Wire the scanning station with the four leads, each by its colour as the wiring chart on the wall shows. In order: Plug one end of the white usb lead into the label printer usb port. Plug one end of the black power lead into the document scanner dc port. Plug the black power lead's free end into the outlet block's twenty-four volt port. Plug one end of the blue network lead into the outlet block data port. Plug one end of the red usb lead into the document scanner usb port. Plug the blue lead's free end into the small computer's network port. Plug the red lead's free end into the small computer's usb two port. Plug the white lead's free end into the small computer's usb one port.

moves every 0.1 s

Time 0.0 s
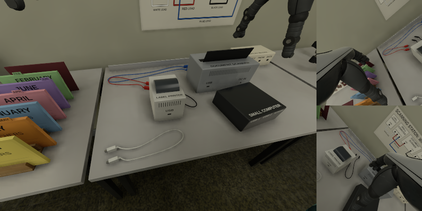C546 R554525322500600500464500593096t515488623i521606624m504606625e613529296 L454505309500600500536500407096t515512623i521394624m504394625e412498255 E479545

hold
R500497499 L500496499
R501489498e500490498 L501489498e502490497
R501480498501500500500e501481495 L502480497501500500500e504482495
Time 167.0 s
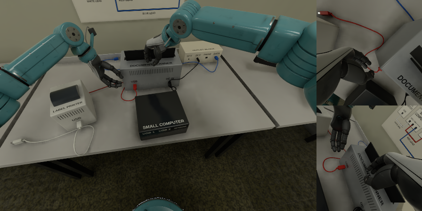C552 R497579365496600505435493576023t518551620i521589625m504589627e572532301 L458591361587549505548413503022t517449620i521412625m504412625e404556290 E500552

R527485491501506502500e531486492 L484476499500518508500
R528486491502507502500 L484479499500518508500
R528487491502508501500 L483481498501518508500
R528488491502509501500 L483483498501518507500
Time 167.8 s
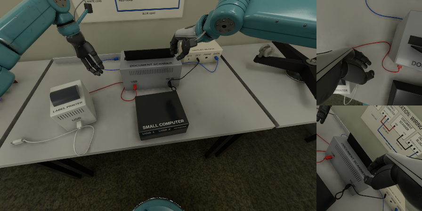C552 R521568357493599514456485588023t518551620i521589625m504589627e597524292 L442578358566567466560426470022t517449620i521412625m504412625e411540296 E500552

R528489490503510501500e523493484 L481491498504518507500
R529489491503510501500e523494483 L482492497505517507500
R529489491503509501500e522497483 L482493497505517506500
R528491491502508501500e521499483 L482494498505518506500
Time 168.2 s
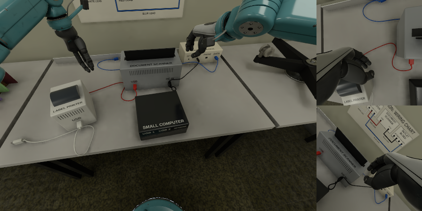C552 R534563354494598520469479593023t518551620i521589625m504589627e606522285 L434575356549575456556434450022t517449620i521412625m504412625e409537295 E500552

R527490491502508501500e519498483 L482494498505518506500
R525491491502507500500e517498484 L482494497506518505500
R523492492502506500500e515499485 L481495496506518504500
R521493493501505500500 L481496496507517504500
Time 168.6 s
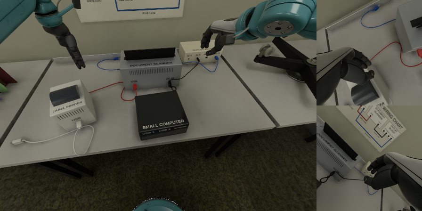C552 R544559350495597524479476595023t518551620i521589625m504589627e614521277 L425572355530582452545443431022t517449620i521412625m504412625e404535292 E500552

R520493494501504500500 L482496496507517504500
R517494494501503500500 L482498496507518504500e482498488
R514496495501503500500 L481499496507518503500
R508497498 L480498496507518502500
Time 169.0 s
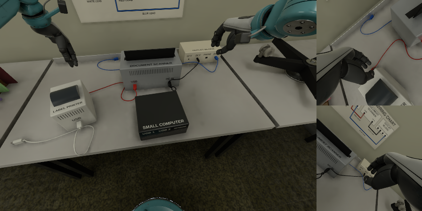C552 R551557348496597525483474595023t518551620i521589625m504589627e618522273 L416572353514589456527454416022t517449620i521412625m504412625e396535288 E500552

R503499499 L480499495507517502500
L480499495508517501500
L480500495508518500500
L480501495508518500500
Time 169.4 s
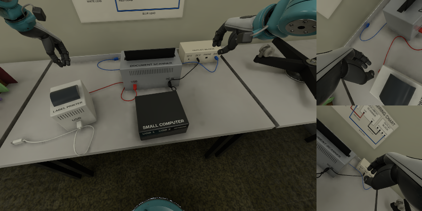C552 R551556348496597525483474595023t518551620i521589625m504589627e619522272 L407571352502593464504464407022t517449620i521412625m504412625e387537281 E500552

L479502495508517500500
L478502495507517499500
L477503494507518499500
L477505494508518498500
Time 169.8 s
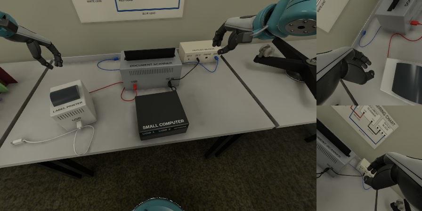C552 R551556348496597525483474595023t518551620i521589625m504589627e619522272 L398573350494597476479475405022t517449620i521412625m504412625e380539273 E500552

L476506494508517498500
L475509494507517497500
L474512494507518497500
L474518495507518496500
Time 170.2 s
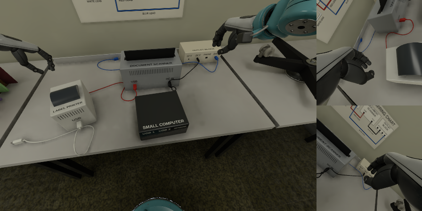C552 R551556348496597525483474595023t518551620i521589625m504589627e619522272 L387577348494599488454487412022t517449620i521412625m504412625e375542265 E500552

L476522495507517496500
L483527496506515496500
L490527498504513497500e500508497
L495517499502508499500e500502499
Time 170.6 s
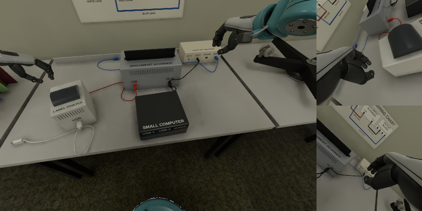C552 R551556348496597525483474595023t518551620i521589625m504589627e619522272 L381588346498600497437496423022t517449620i521412625m504412625e374546262 E500552

Le500500499
L500500500500500500500
hold
L500501500 B500501499
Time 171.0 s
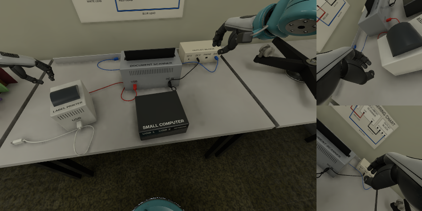C552 R551556348496597525483474595023t518551620i521589625m504589627e619522272 L381588346498600497436496423022t517449620i521412625m504412625e374546262 E500552

B502506494
B504516485
B507528475
B510538465
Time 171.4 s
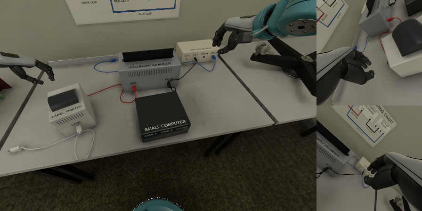C552 R551556348496597525483474595023t518551620i521589625m504589627e620522273 L381588346498600497436496423022t517449620i521412625m504412625e375546260 E500552

B513547457
B515554450
B516559446
B518561443
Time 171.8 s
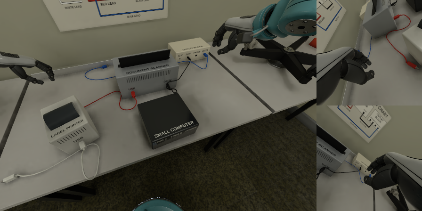C552 R551556348496597525483474595023t518551620i521589625m504589627e621522274 L381588346498600497436496423022t517449620i521412625m504412625e376546258 E500552

B518562442
B518561442
B517557446
B515552451
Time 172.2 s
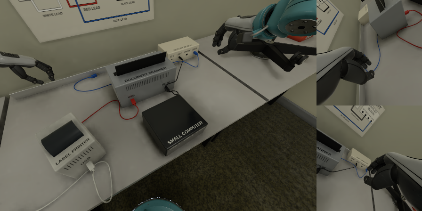C552 R551556348496597525483474595023t518551620i521589625m504589627e621522273 L381588346498600497436496423022t517449620i521412625m504412625e376546259 E500552

B512545458
B509536466
B507525476
B504514486
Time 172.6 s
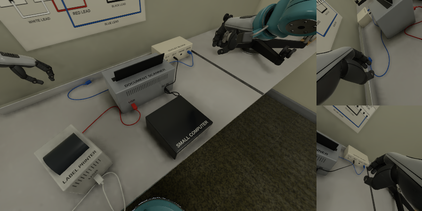C552 R551556348496597525483474595023t518551620i521589625m504589627e620522272 L381588346498600497436496423022t517449620i521412625m504412625e375546261 E500552

hold
hold
hold
hold
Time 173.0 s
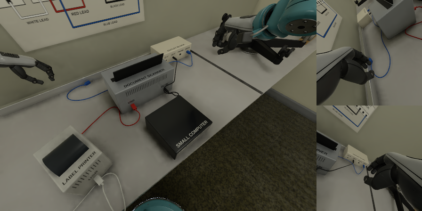C552 R551556348496597525483474595023t518551620i521589625m504589627e619522272 L381588346498600497436496423022t517449620i521412625m504412625e374546262 E500552

hold
hold
L497508499
L494518499
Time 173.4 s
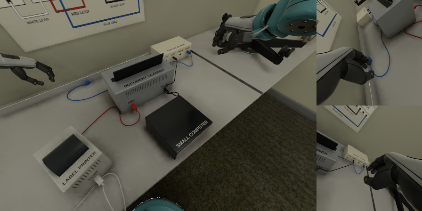C552 R551556348496597525483474595023t518551620i521589625m504589627e619522272 L380591346498600497436496423022t517449620i521412625m504412625e374546262 E500552

L495527499
L499530499
L501528499
L500523500
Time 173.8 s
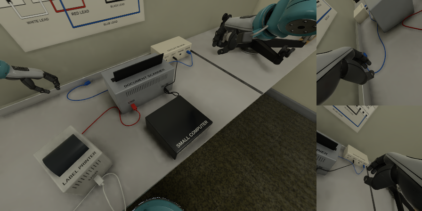C552 R551556348496597525483474595023t518551620i521589625m504589627e619522272 L379602346498600497436496423022t517449620i521412625m504412625e374550261 E500552

L500514501
hold
hold
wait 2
L500500499
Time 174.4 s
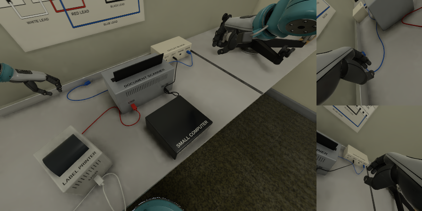C552 R551556348496597525483474595023t518551620i521589625m504589627e619522272 L379605346498600497436496423022t517449620i521412625m504412625e375552262 E500552

L501499499
L501499499
hold
hold
L503508500500497500500
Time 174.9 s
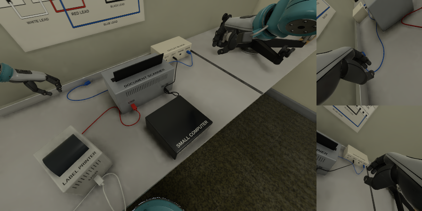C552 R551556348496597525483474595023t518551620i521589625m504589627e619522272 L379604346498600497436496423022t517449620i521412625m504412625e374552261 E500552

L506517499500494500500
L507523499500492500500
L506524499501491500500
L504521500501494500500
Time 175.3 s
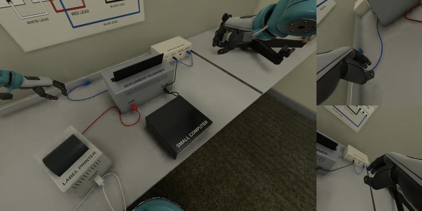C552 R551556348496597525483474595023t518551620i521589625m504589627e619522272 L382613345498600497445496417022t517449620i521412625m504412625e374554258 E500552

L502518500500497500500
L501514500
L501511499
L502505496
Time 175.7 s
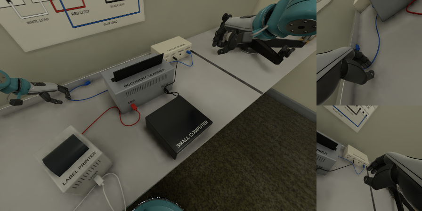C552 R551556348496597525483474595023t518551620i521589625m504589627e619522272 L383619345498600497447497415022t517449620i521412625m504412625e374556258 E500552

L504503491
L504503486
L504503481
L503503475
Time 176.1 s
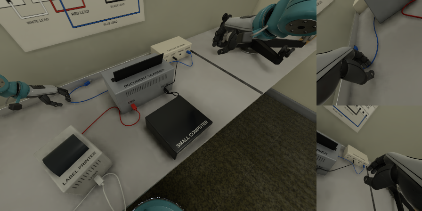C552 R551556348496597525483474595023t518551620i521589625m504589627e619522272 L384619341498600498447497415023t517449620i521411625m504410625e371555253 E500552

L501503472
L497502471
L494502472
L492503475
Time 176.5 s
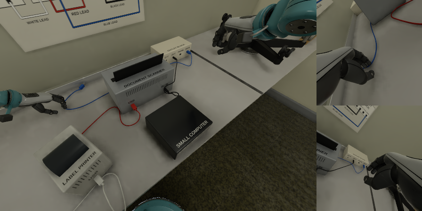C552 R551556348496597525483474595023t518551620i521589625m504589627e619522272 L384619331498600498447497415023t517449620i521411625m504410625e367550243 E500552

L491502478
L492503483
L493503488
L496503493
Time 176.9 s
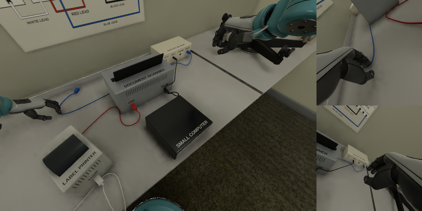C552 R551556348496597525483474595023t518551620i521589625m504589627e619522272 L380619323498600498447498415024t517449620i521411625m504409625e366546238 E500552

hold
hold
L496503496
L493503494
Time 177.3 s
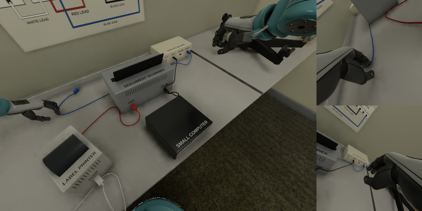C552 R551556348496597525483474595023t518551620i521589625m504589627e619522272 L379619322499600498447498415024t517449619i521411625m505409625e366546238 E500552

L490503493
L488503492
L488503492
L489503493
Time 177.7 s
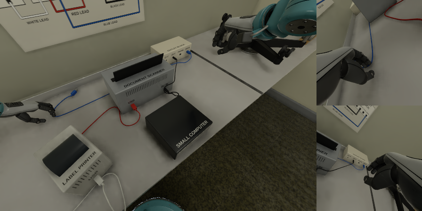C552 R551556348496597525483474595023t518551620i521589625m504589627e619522272 L376619320499600498447498415024t517449619i521411625m505409625e365544236 E500552

L491503494
L494501496
L498495500
L502488506
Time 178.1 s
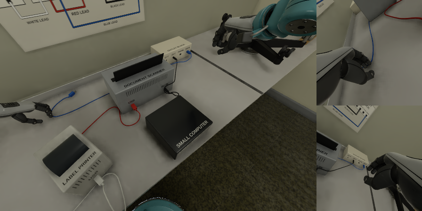C552 R551556348496597525483474595023t518551620i521589625m504589627e619522272 L374618319498600497447497415023t517449619i521412625m505411625e365543235 E500552

L507483515500497499500
L511483521501493498500
L510487521502488498500
L508492517503484498500
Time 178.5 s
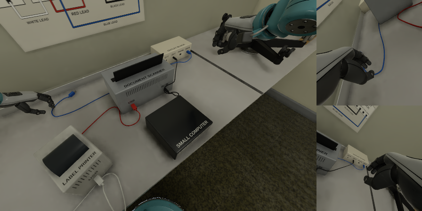C552 R551556348496597525483474595023t518551620i521589625m504589627e619522272 L377612326500600498455499411022t517449620i521412625m505411625e366545238 E500552

L507495514504482497500
L506496512504482497500
L506497512504482497500
L506497511504482497500
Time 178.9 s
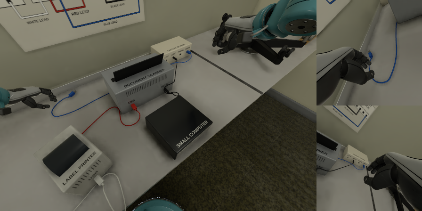C552 R551556348496597525483474595023t518551620i521589625m504589627e619522272 L380610332504600504480505402022t517449620i521412625m505411625e366544238 E500552

L507497510504482497500
L506497510504482498500
L506498510504482498500
L506498510505482498500
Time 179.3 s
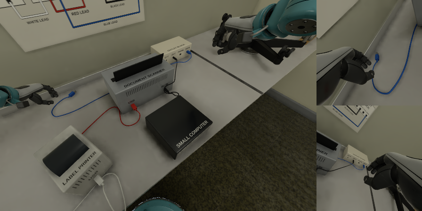C552 R551556348496597525483474595023t518551620i521589625m504589627e619522272 L383609337505599511506511401022t517449620i521412625m505411625e366546239 E500552

L506498510505481499500e502504508
L506499510505481499500
L506498511505482499500
L506499510505482500500
